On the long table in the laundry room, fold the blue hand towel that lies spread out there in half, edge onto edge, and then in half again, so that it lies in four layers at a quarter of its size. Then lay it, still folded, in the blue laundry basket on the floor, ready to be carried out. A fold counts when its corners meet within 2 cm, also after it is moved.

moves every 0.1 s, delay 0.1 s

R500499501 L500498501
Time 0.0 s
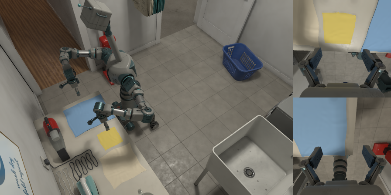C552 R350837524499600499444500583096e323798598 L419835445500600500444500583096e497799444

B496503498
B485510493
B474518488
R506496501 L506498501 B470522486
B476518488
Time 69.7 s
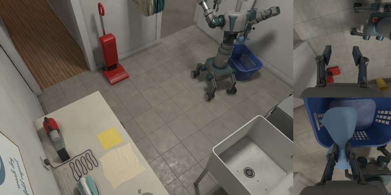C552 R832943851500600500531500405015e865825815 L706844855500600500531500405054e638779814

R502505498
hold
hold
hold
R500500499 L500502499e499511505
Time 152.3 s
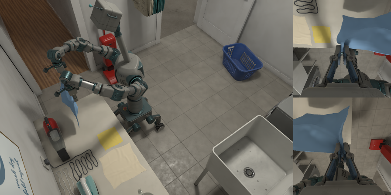C552 R343784516500600500446500584004e364763586 L375784465500600500446500584005e448763464

hold
hold
hold
hold
hold
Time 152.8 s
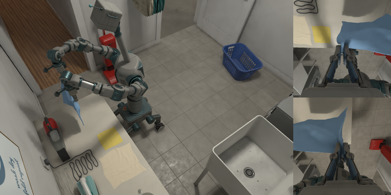C552 R343784516500600500446500584004e364763586 L375784465500600500446500584005e448763464

hold
hold
hold
hold
hold
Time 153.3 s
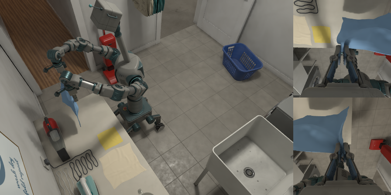C552 R343784516500600500446500584004e364763586 L375784465500600500446500584005e448763464

hold
hold
hold
hold
hold
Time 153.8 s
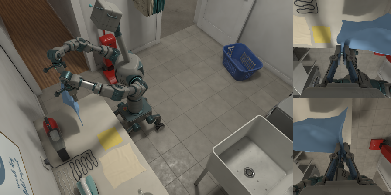C552 R343784516500600500446500584004e364763586 L375784465500600500446500584005e448763464

hold
hold
hold
hold
hold
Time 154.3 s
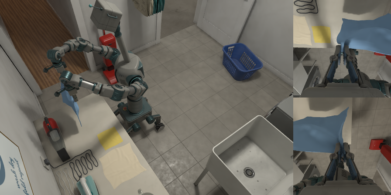C552 R343784516500600500446500584004e364763586 L375784465500600500446500584005e448763464

hold
hold
hold
hold
hold
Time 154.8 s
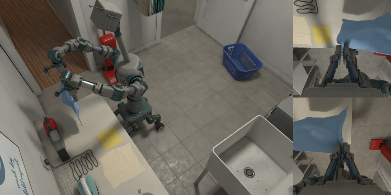C552 R343784516500600500446500584004e364763586 L375784465500600500446500584005e448763464

hold
hold
hold
hold
hold
